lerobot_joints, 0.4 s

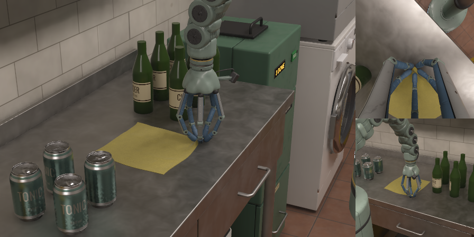R joints 6 22 -3 18 4 14 -81, 554 -29 12, 0 0 -100, 23 97 0, 18, tips 0 -15 191, 14 -5 191, 8 11 191, -9 13 191, -14 -5 191. Torso joints 294. Camera -25 1277 711, 40 -82 -41, -90 -44 0
{"j1.pos": 6.4, "j2.pos": 22.2, "j3.pos": -2.7, "j4.pos": 17.9, "j5.pos": 3.5, "j6.pos": 13.9, "j7.pos": -80.6, "grip.pos": 10, "thumb_x.pos": 0.0, "thumb_y.pos": -14.9, "thumb_z.pos": 191.2, "index_x.pos": 14.3, "index_y.pos": -4.6, "index_z.pos": 191.3, "middle_x.pos": 8.2, "middle_y.pos": 11.3, "middle_z.pos": 191.4, "ring_x.pos": -9.5, "ring_y.pos": 13.1, "ring_z.pos": 190.8, "little_x.pos": -14.3, "little_y.pos": -4.7, "little_z.pos": 191.3, "t1.pos": 293.6}

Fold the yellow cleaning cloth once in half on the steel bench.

{"j1.pos": 6.4, "j2.pos": 22.3, "j3.pos": -2.7, "j4.pos": 17.8, "j5.pos": 3.5, "j6.pos": 14.0, "j7.pos": -80.6, "grip.pos": 3, "thumb_x.pos": 0.0, "thumb_y.pos": -8.3, "thumb_z.pos": 191.2, "index_x.pos": 7.9, "index_y.pos": -2.9, "index_z.pos": 191.3, "middle_x.pos": 3.5, "middle_y.pos": 5.0, "middle_z.pos": 191.5, "ring_x.pos": -6.4, "ring_y.pos": 8.6, "ring_z.pos": 190.9, "little_x.pos": -7.0, "little_y.pos": -1.9, "little_z.pos": 191.4, "t1.pos": 293.6}
